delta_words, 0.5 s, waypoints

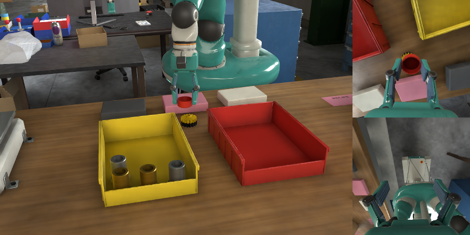R -262 218 1447, 0 100 0, -19 0 98, 96. L 11 396 956, -2 99 -14, -99 0 15, 43. Camera 484, -2 43 90, 100 3 0

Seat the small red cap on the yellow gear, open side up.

R right 0 tipaway 0 L right 9 down 18 away 12 tipaway 0 close 5
